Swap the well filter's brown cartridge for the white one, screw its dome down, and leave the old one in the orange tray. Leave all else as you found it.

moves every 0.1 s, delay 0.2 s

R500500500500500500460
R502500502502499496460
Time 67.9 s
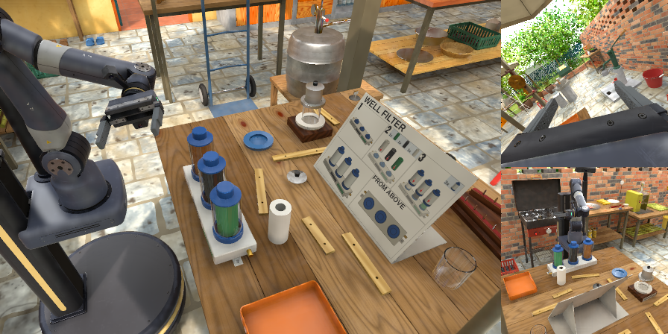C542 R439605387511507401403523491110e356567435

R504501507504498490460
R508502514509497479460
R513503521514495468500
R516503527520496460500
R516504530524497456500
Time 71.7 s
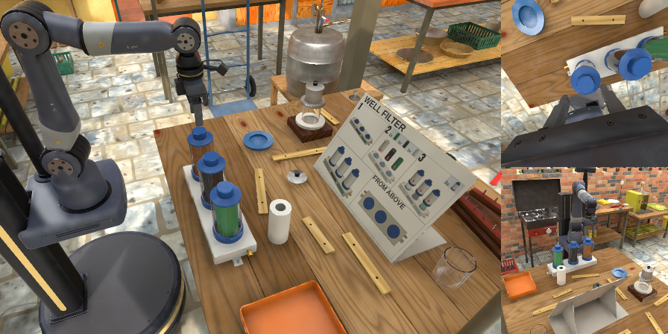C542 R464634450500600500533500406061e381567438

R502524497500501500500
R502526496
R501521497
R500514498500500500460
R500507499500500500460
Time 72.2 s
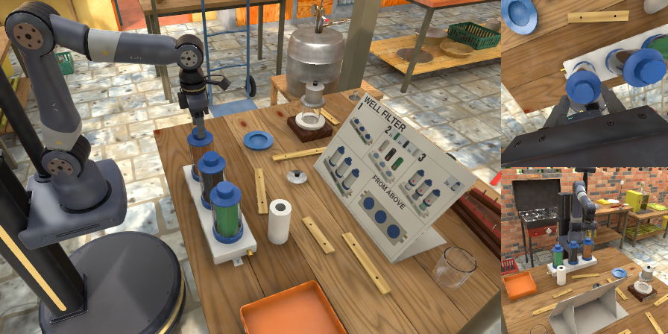C542 R465646448500600500533500405061e383568438

R500502499500500500460
R499500500500500500460
R500499497499500500460
R500499497499500500490
R500499497499498500490
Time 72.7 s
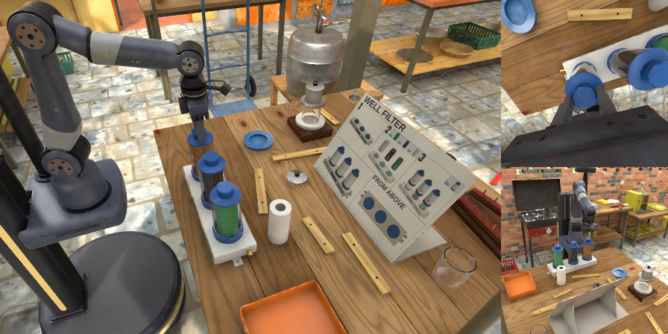C542 R465648449500600501533501406044e384568439

R500500497499490500490
R500500497499479500500
R500500497499462500500
R500500497500448500500
R500500497500443500500
R500500497500442499500
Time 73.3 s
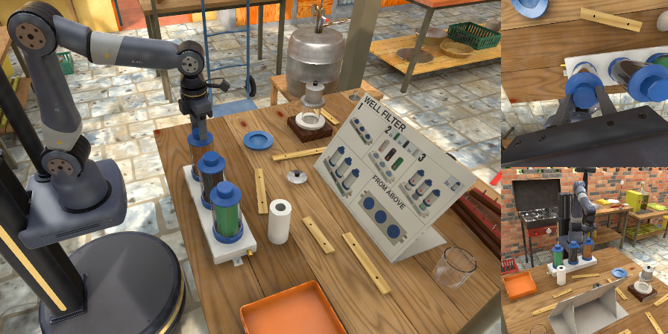C542 R465648449500600500568501427043e384568439

R500500497500441499500
R500500497500441499500
R500500497500442499500
R500500498500442499500
R500500498500442499500
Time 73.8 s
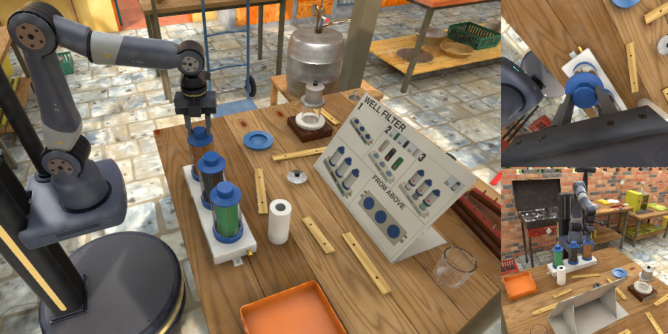C542 R465648449499600500596500527043e384568439

R500500498500441499500
R500500498501442500500
R500500498501442500500
R500500498501441500500
R500500499501442500500
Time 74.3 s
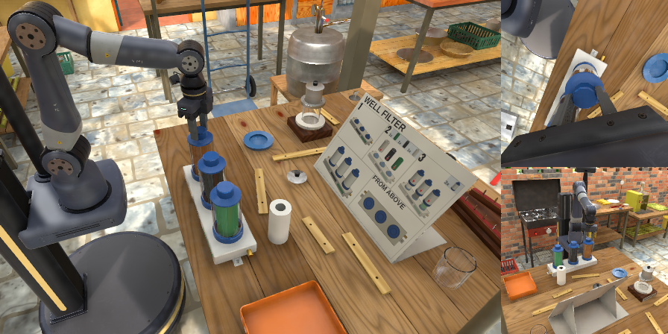C542 R465647449500600500521500598043e384568439

R500500499501443500500
R500500499501442500500
R500500499501441500500
R500500499501441500500
R500500499500442501500
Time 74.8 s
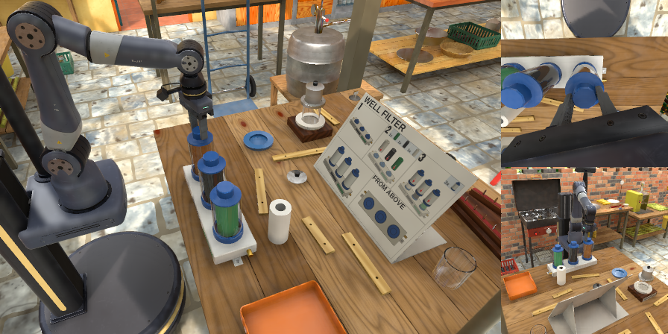C542 R465647449500600500423500564043e384568439

R499500499500443501500
R499500498500443501500
R499500498500442501500
R499500498500442501500
R499500499500442501500
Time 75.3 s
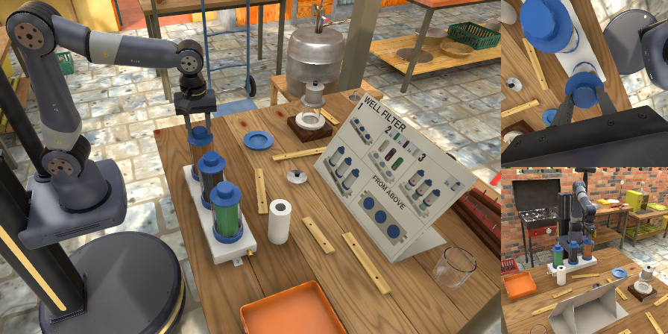C542 R465647449501600500408501461043e383568439

R499500499500442501500
R500500498500446500514
R500500498500466500513
hold
R499499500
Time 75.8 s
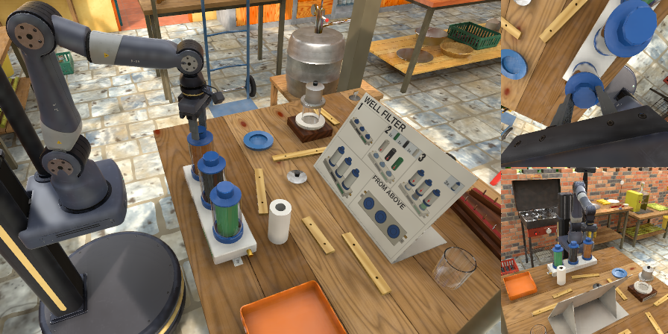C542 R465647448500600500485501401052e383568438

R499499500499504500500
R500499500500523500500
R500500500500544500500
R500500499500554501500
R499500500500556500500
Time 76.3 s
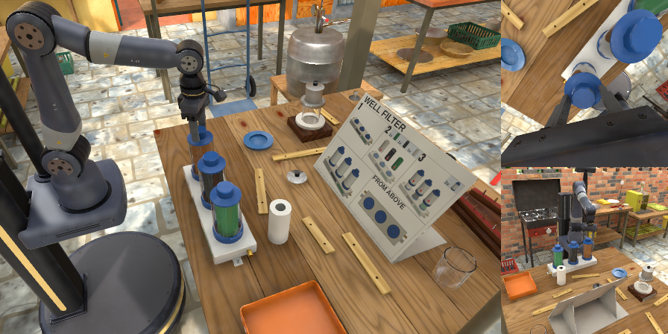C542 R465647448500600500466500406056e384568439

R500500500500555500500
R500499500500555500500
R500500500500555500500
R500500500500555500500
R500500499500555500500
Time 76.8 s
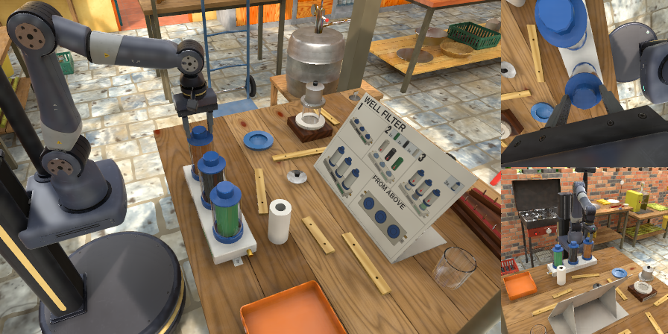C542 R465647448500600500404500472056e384568439

R500500499500556500500
R499499500500555500500
R499499500500555500500
R499499500500556500500
R500500499500556500500
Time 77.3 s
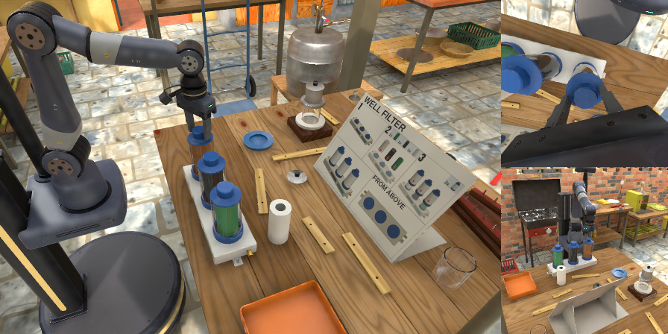C542 R465647448500600500428500569056e384568439

R500500500500555500500
R500500500500554500500
R499500499500555500500
R499500499500552500460
R500499499500532500460
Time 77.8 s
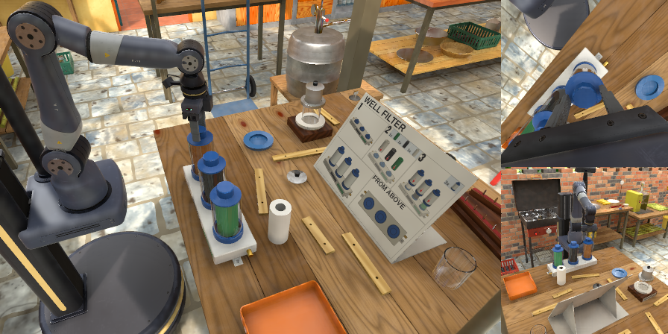C542 R465647449500600500534500594056e384568439

R500499500500512500460
R500500500500502499460
R499500499500500500490
R499500499500499500490
R499500499500499500490
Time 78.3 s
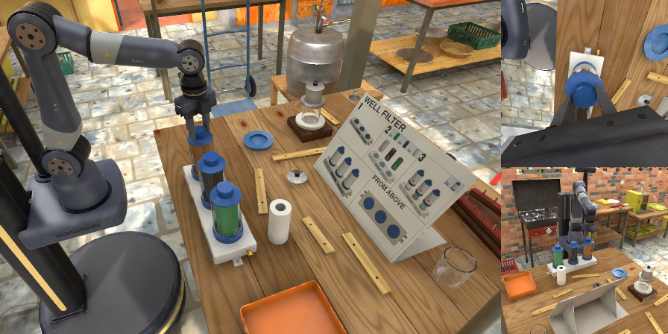C542 R465647449500600500568500574043e384568439

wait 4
R499500499500477500500
R499499499500453500500
R499499499500444500500
R499499498501444500500
R499499498501444500500
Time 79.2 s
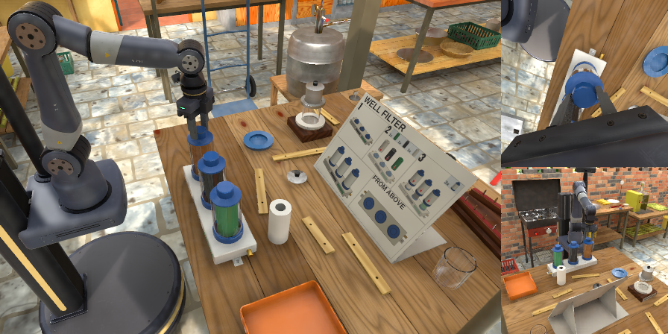C542 R465647449500600500529500596043e384568439

R499499498501443500500
R499499498501443500500
R499500498500444500500
R499500498500443500500
R499499498500444500500
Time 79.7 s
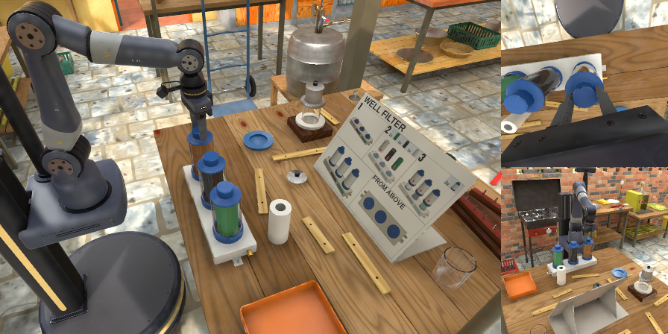C542 R465647449500600500432500573043e384568439

R499499497500444500500
R499499497500444501500
R499499497500443501500
R499499497500444501500
R499499497500443500500
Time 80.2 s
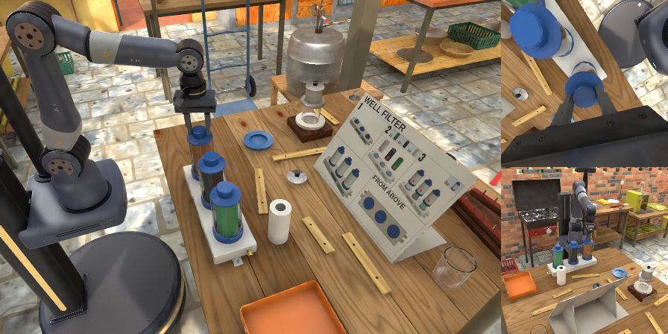C542 R465647449500600500401500488043e383568439

R500499497500443500500
R500499498500443500500
R500499498500448500514
R500499498500467500513
R500500498500488500500
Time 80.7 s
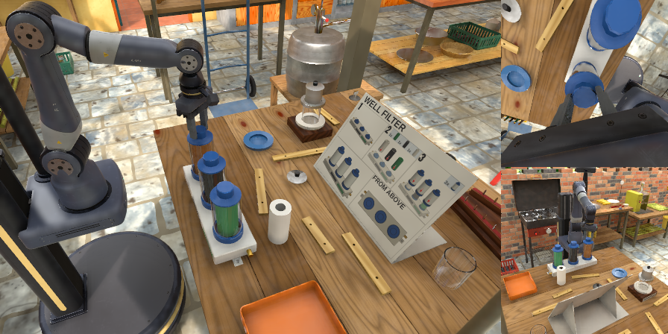C542 R465647449500600500470500405043e383568439

hold
R500500500500503500500
R500499500500523500500
R500499500500544500500
R500500500500554500500
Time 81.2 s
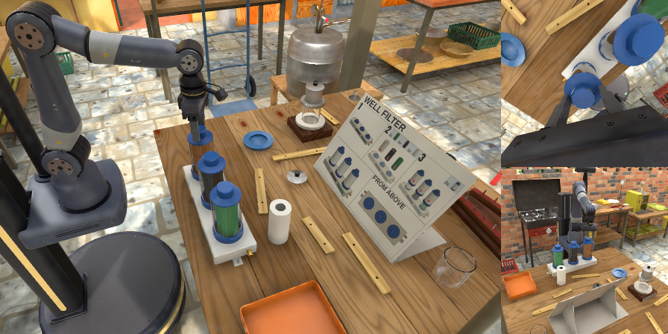C542 R465647449500600500483500401056e383568438

R500500500500555500500
R499500500500555500500
R499500500500555500500
R499499499500556501500
R500499499500556501500
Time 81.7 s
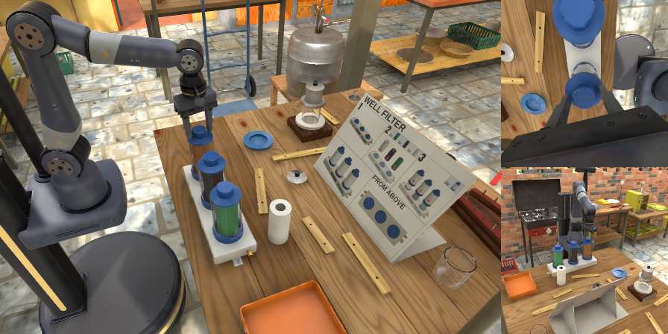C542 R465647449500600500408500462056e383568439

R500500499500555500500
R500500499500555500500
R500500499500555500500
R500500500500556500500
R499500500500555500500
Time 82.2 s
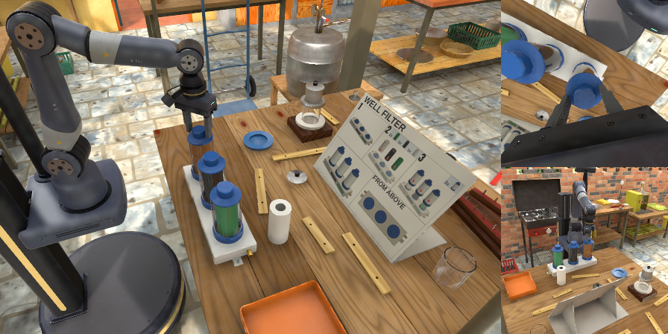C542 R465647448500600500415500552056e384568439

R499500500500555500500
R500500500500556500500
R500500499500554500500
R500499499500556500500
R500499500500551500460
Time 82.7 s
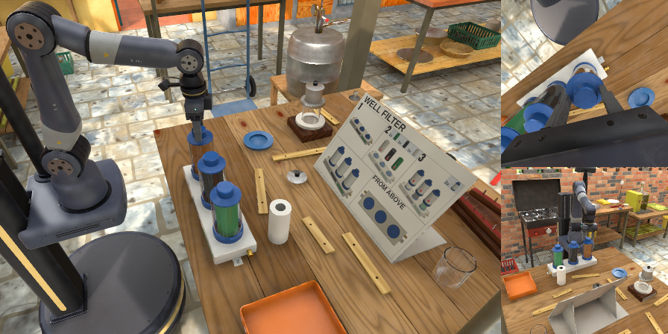C542 R465647449500600500514500599056e384568439

R500499500500532500460
R499500500500511500460
R499500500500502500460
R499500499500500500490
R499500499500500500490
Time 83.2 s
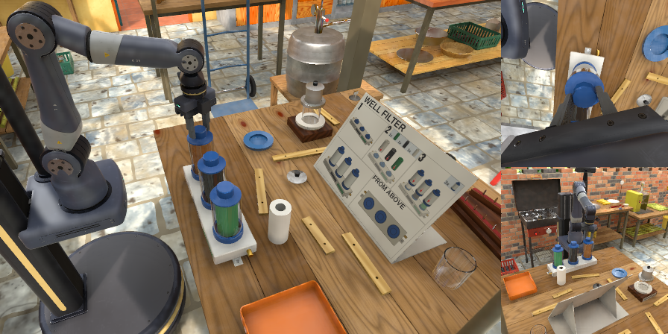C542 R465647449500600500567500574043e384568439

R499500499500496500490
R499500499500476500500
R499500499500455500500
R499499499500446500500
R499499499500444500500
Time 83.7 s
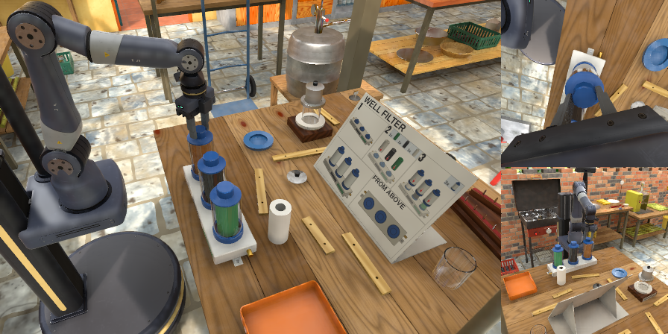C542 R465647449500600500548500588043e384568439

R499499498500444500500
R499499498500444500500
R499499498500444500500
R499499498500444500500
R499499498500443500500
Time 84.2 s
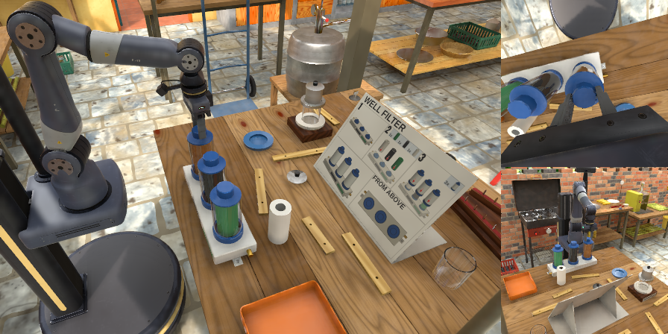C542 R465646449500600500440500580043e384568439

R499499497500443500500
R499499497500443500500
R500498497500444500500
R500498497500444500500
R500498497500444500500
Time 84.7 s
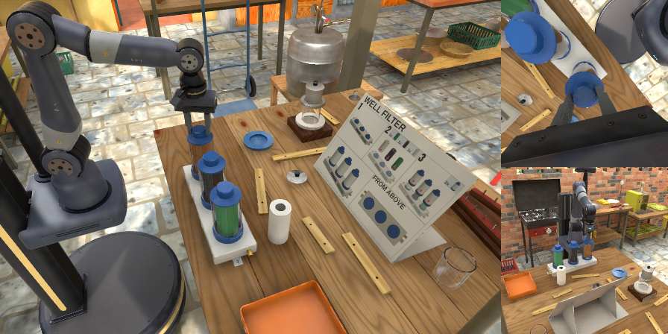C542 R465646449500600500401500488043e383568439

R500498497500443500500
R500498497500444500500
R501498497500443500500
R501498497500447500500
R500497499499467500500
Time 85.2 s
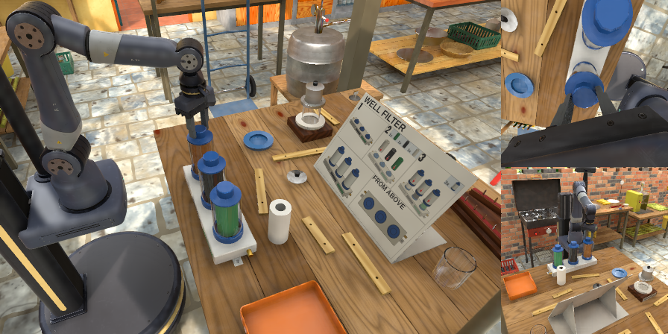C542 R465646449500600501461501408043e383568438

R499496499499489499500
R499496499
hold
hold
hold
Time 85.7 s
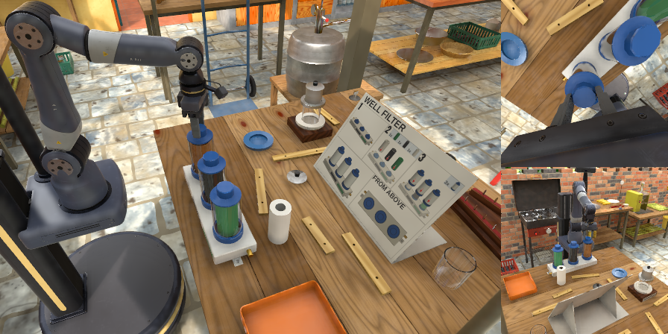C542 R465645448500600500489500401043e383568438

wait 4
R499488499
R499476499
R499461500
R500452501
R500447501
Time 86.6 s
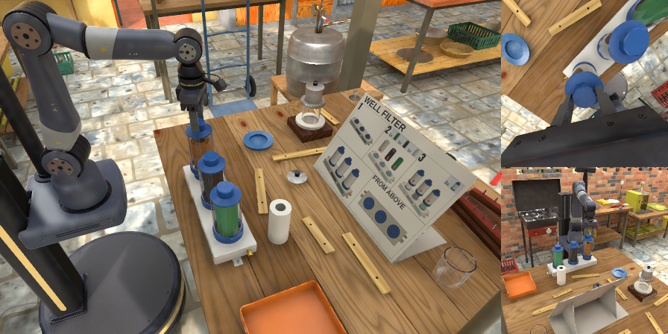C542 R465635448500600500489500401043e381567438

R500449502
R497453509500498500500
R493461518500495500500
R488477531500491500500
R483492543500488500500
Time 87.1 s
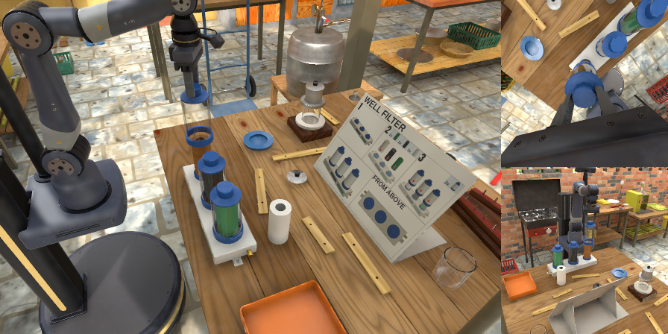C542 R463609453500600500493500400043e382567439

R481499548500487500500
R481500548501486500500
R482504547501486501500
R482511547501487501500
R485523541501489500500
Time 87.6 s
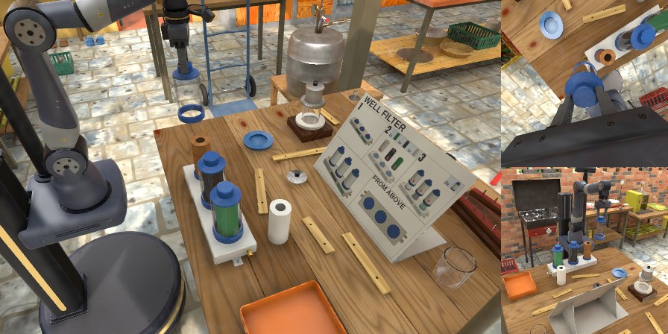C542 R454608478500600500517500402043e379567442

R488534533501491500500
R491543521500494500500
R495548510500497500500
R498550503
R499550500
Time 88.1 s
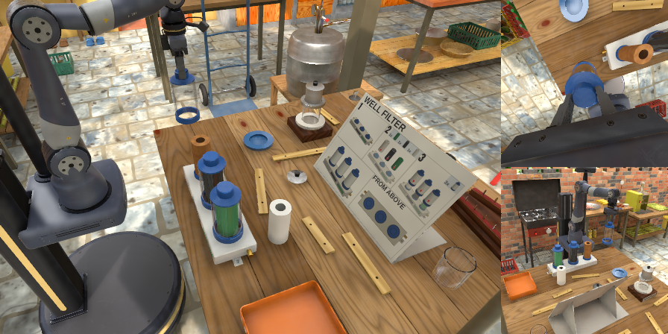C542 R448627493500600500531500405043e379567445

R500548499
R500545498
R500534498
R499525498
R500516499
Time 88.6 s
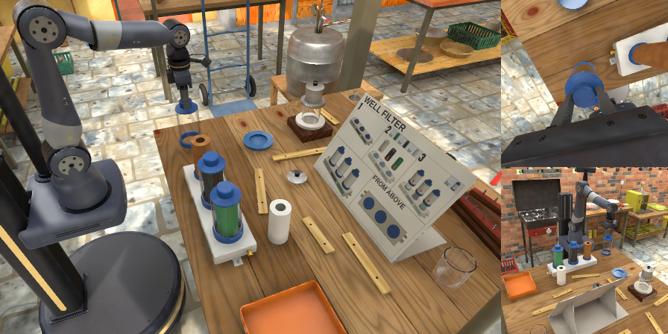C542 R447652493500600500531500405043e382568447

R500510499
hold
R500500499
hold
hold
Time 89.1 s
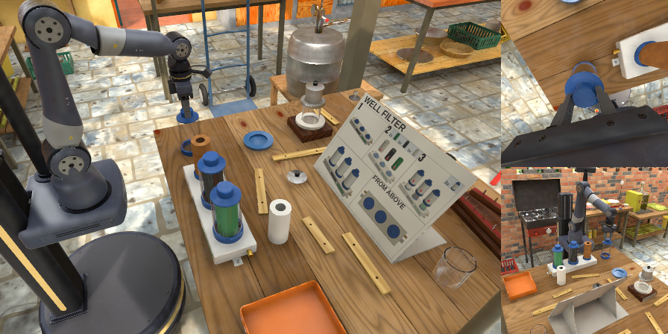C542 R448658493500600500531500405043e383568448

R500500499500500500517
hold
hold
hold
R499497500
R499488499
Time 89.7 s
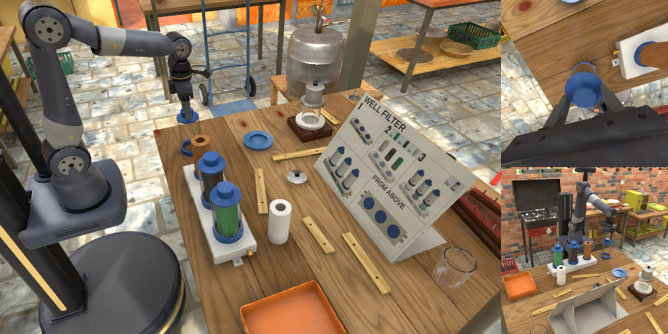C542 R448658493500600500531500405060e383568448

R500476497500500500525
R502463492501501497500
R504458485503503494500
R510472469504506487500
R517491455505509481500
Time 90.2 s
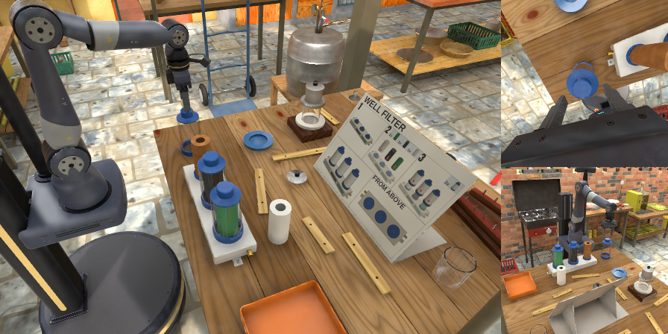C542 R448643490505600502529501404080e377567443

R519499448505511478500
R519500446504512476500
R519501447503513476500
R518503448501513477500
R514512455499511480500
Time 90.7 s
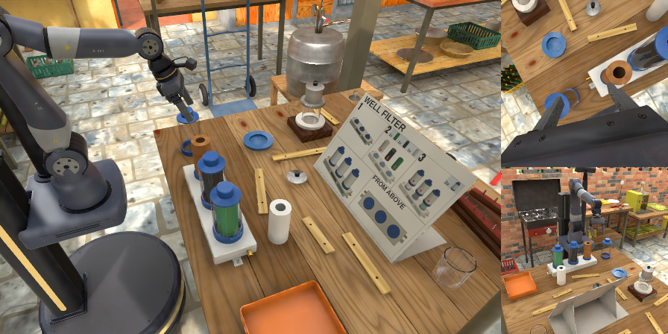C542 R459641463544590506509502400085e356567432

R509523466499508485500
R508533481499504491500
R510538494
R512536499
R513531499
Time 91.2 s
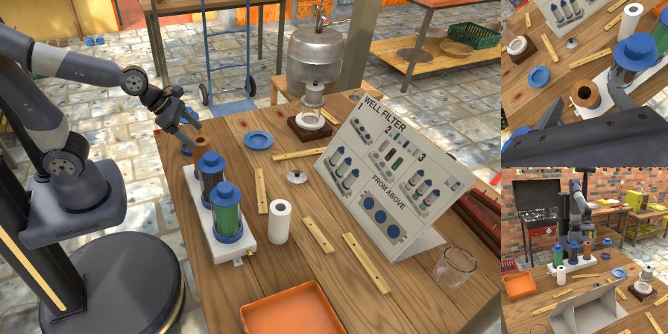C542 R465654449564577499498500400085e356567434

R512524499
R508516499500500500460
R504508499500500500460
R501502500500500500460
R500499500500500500460
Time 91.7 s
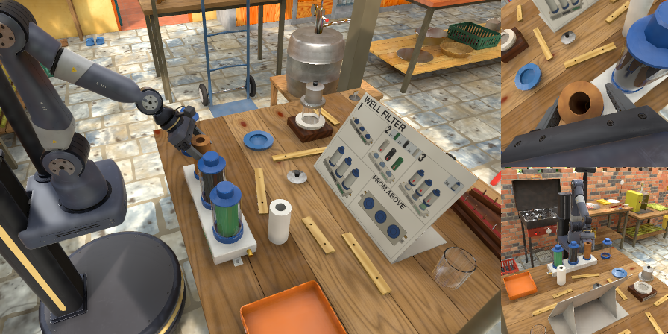C542 R470666448563577498498500400071e369566437

R500500500500500500460
R500500499500500500490
R500500499500500500490
R500500499500500500490
hold
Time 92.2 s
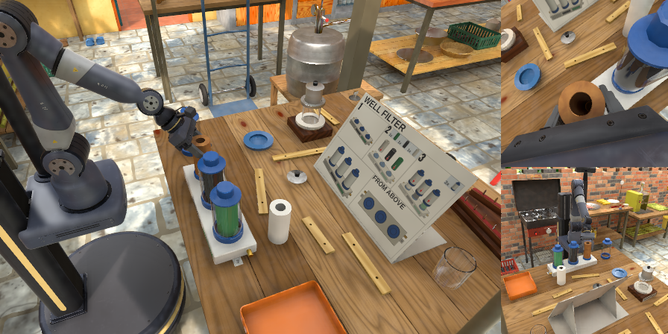C542 R470666449563577499498500400057e369566437

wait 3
R500488500
R500474500
R499460500
R498450499
R499444499
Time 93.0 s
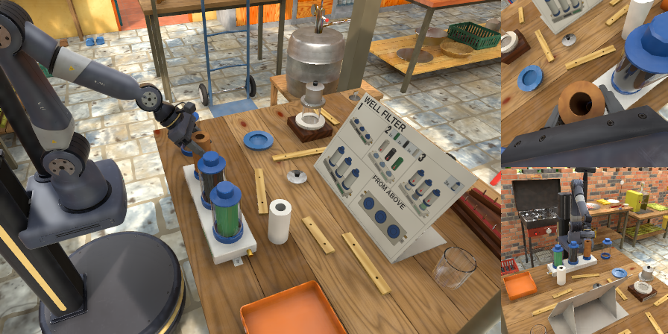C542 R470658448563577498498500400057e362566436

R500444500
R500446500
R501446497500501500500
R507450487500504500500
R514456476500508500500
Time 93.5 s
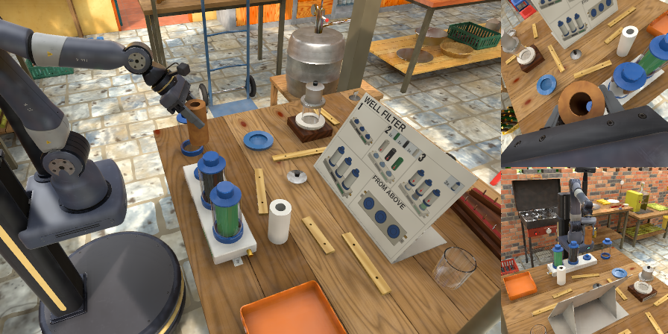C542 R469629448563577498498500400057e350568433

R521473460500512500500
R525489447500515499500
R528498439500516499500
R529501438499515499500
R529502440499514500500
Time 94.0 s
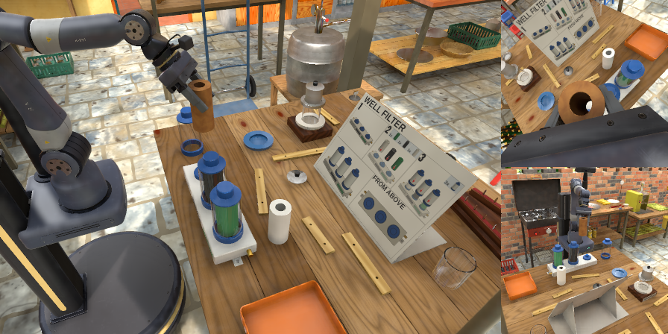C542 R479613429562578487478501402057e360566437

R529502442499514500500
R528502440499513500500
R527502438499512499500
R526502439500511499500
R526504442500510499500
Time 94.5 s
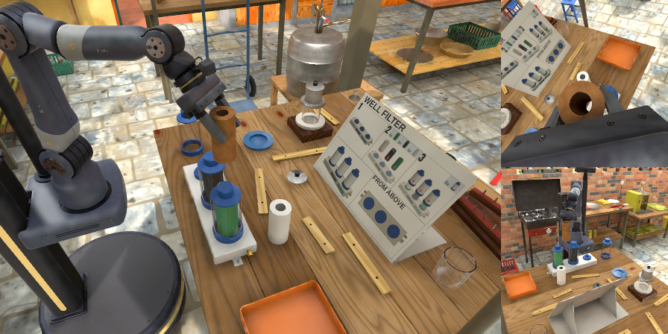C542 R495614396556578471455500411057e382568433

R527507443499510500500
R527511445499509500500
R526517448499507499500
R525524450499506499500
R523531455499506499500
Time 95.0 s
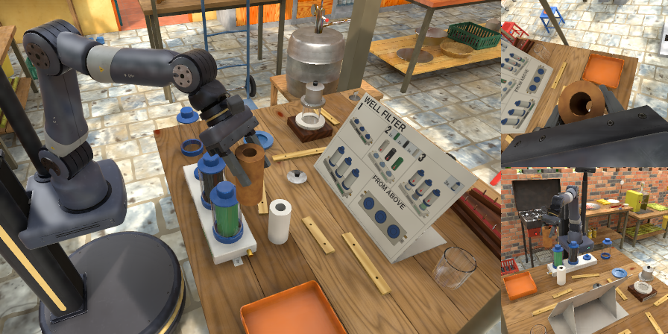C542 R510618365550578462440500420057e405576420

R520537460500505499500
R517541467500503499500
R515544473499503500500
R513545477
R513546478500502500500
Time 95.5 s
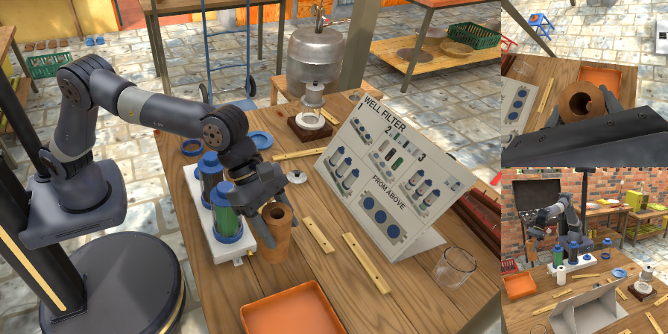C542 R521637343547578458433500426057e420589408

R511541480500502499500
R509538482
R506527486499501500500
R504517491
R502507497
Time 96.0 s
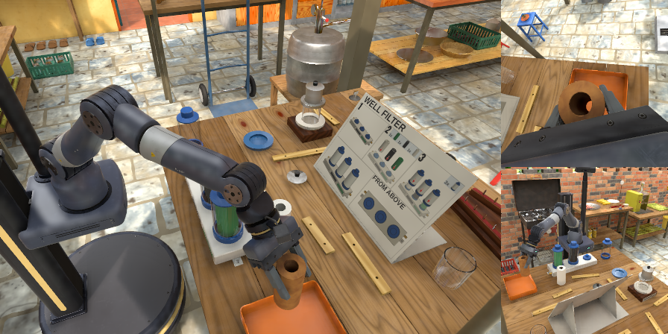C542 R528660332545577456430500428057e429602400

hold
R499499501
hold
hold
hold
R498498501
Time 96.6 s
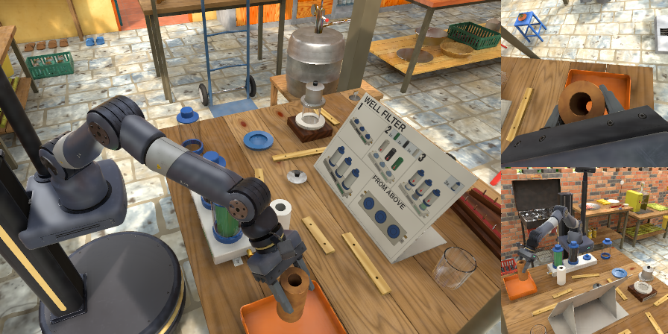C542 R529663330545577455430499429057e430603399

R498498502
hold
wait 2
R499506500
R500515499
R500523499
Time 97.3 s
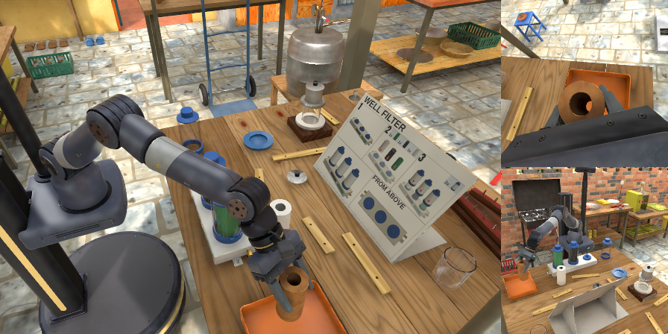C542 R528663330545577455430500429057e430603399

R499525499
R498521500500500499500
R498515501
R498510501
R499507501500500500521
